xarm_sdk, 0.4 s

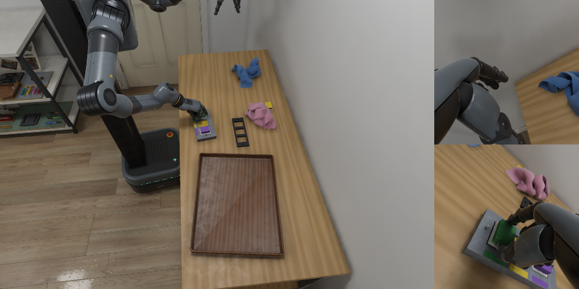R 306 -283 40, 5 0 -100, 99 -11 5, 7, tips 25 52 118, 29 106 123, 6 44 75, -13 40 66. L 588 146 311, 0 0 -100, -100 0 0, 96, tips 17 13 122, 29 -106 123, 6 -107 125, -18 -107 121. Base. Camera 209 -1118 953, 14 57 -81, 97 -25 -1
right.set_servo_cartesian([305.7, -282.7, 39.5, 177.3, -0.3, 83.4])
right.set_gripper_position(61)
right.move_thumb(25.1, 51.6, 118.4)
right.move_index(29.1, 106.2, 122.9)
right.move_middle(5.6, 43.6, 74.8)
right.move_ring(-13.1, 40.2, 66.3)
left.set_servo_cartesian([588.4, 146.1, 311.4, 179.9, 0.0, -90.0])
left.set_gripper_position(850)
left.move_thumb(16.9, 12.6, 122.0)
left.move_index(29.1, -106.0, 123.5)
left.move_middle(5.6, -106.9, 124.6)
left.move_ring(-18.0, -107.0, 121.0)
base.move(0.0, 0.0, 0.0)

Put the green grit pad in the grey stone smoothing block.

right.set_servo_cartesian([305.2, -282.4, 36.5, 177.3, -0.3, 83.4])
right.set_gripper_position(0)
right.move_thumb(27.2, 67.1, 109.4)
right.move_index(27.1, 89.1, 126.9)
right.move_middle(5.6, 43.8, 74.5)
right.move_ring(-13.3, 40.3, 65.7)
left.set_servo_cartesian([588.5, 146.1, 311.3, 179.9, 0.0, -90.0])
